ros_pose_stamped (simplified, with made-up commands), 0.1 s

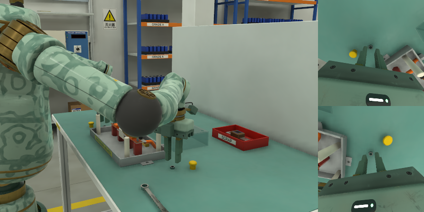R 461 -259 36, 0 0 -100, 50 -87 0, 23. L 408 245 36, 0 0 -100, 50 -87 1, 23. Base. Camera 25 -1007 392, 45 87 -22, 89 -46 0
right_pose: {position: {x: 0.4610, y: -0.2593, z: 0.0364}, orientation: {x: -0.966, y: -0.257, z: 0.000, w: 0.002}}
right_gripper: {position: 0.0230}
left_pose: {position: {x: 0.4081, y: 0.2455, z: 0.0356}, orientation: {x: 0.966, y: 0.259, z: 0.000, w: 0.003}}
left_gripper: {position: 0.0227}
base: {forward: 0.0000, left: 0.0000, turn_left: 0.000}

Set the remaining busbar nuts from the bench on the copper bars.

right_pose: {position: {x: 0.4605, y: -0.2589, z: 0.0259}, orientation: {x: -0.966, y: -0.257, z: 0.002, w: -0.002}}
left_pose: {position: {x: 0.4075, y: 0.2457, z: 0.0251}, orientation: {x: 0.966, y: 0.259, z: 0.000, w: 0.003}}
base: {forward: 0.0001, left: 0.0000, turn_left: 0.000}
